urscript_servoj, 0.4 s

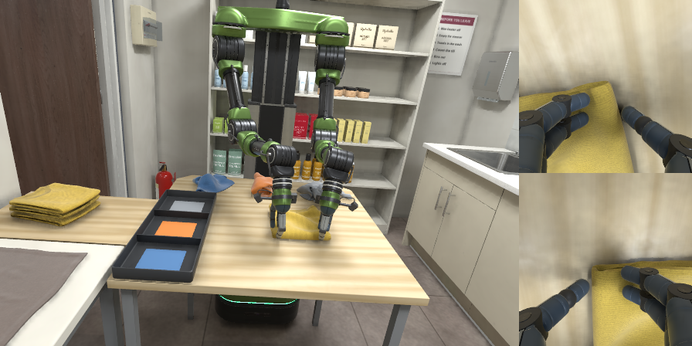R joints -23 30 67 -9 -66 -162, 644 4 33, -14 0 -99, -98 -11 14, 34, tips 0 -26 145, 12 25 147, -12 25 147. L joints -5 24 77 10 -70 166, 645 151 34, -15 0 -99, 94 -32 -14, 34, tips 0 26 146, 12 -25 147, -12 -25 147. Torso joints 646. Base. Camera 1512 -109 534, -94 4 -34, 2 100 8
servoj([-0.3936, 0.5238, 1.1675, -0.1529, -1.1475, -2.8272]) # right
rq_move(187) # right
set_thumb([0.000, -0.026, 0.145]) # right
set_index([0.012, 0.025, 0.147]) # right
set_middle([-0.012, 0.025, 0.147]) # right
servoj([-0.0904, 0.4173, 1.3414, 0.1703, -1.2210, 2.9058]) # left
rq_move(186) # left
set_thumb([0.000, 0.026, 0.146]) # left
set_index([0.012, -0.025, 0.147]) # left
set_middle([-0.012, -0.025, 0.147]) # left
set_torso([0.646])
set_base([0.000, 0.000, 0.0000])

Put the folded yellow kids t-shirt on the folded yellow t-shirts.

servoj([-0.3926, 0.5183, 1.1392, -0.1550, -1.1124, -2.8223]) # right
servoj([-0.0909, 0.4158, 1.3079, 0.1721, -1.1848, 2.8993]) # left
